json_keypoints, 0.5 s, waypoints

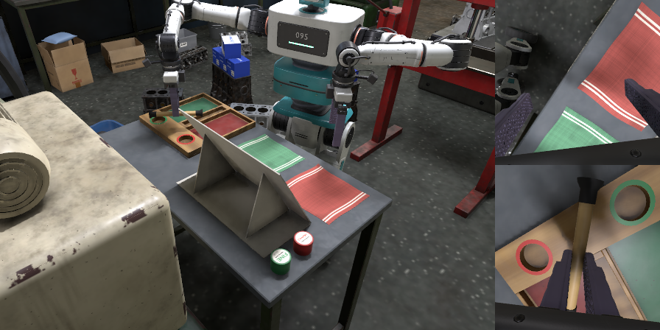R 480 -341 98, 7 5 -100, -81 -59 -8, 16. L 361 243 147, 0 0 -100, 89 45 0, 128. Base. Camera 1425 577 816, -68 -43 -60, -54 84 0
{"right": {"points": [471.6, -346.8, 217.5, 494.5, -330.5, 99.5, 465.1, -351.9, 96.4]}, "left": {"points": [361.0, 243.3, 267.3, 427.1, 276.3, 147.2, 295.2, 209.3, 147.3]}, "base": [0.0, 0.0, 0.000]}

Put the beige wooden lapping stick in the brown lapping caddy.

{"right": {"points": [366.9, -319.7, 218.5, 362.6, -307.0, 98.8, 355.4, -325.7, 98.8]}, "left": {"points": [360.9, 243.2, 267.6, 427.1, 276.3, 147.6, 295.2, 209.2, 147.5]}}
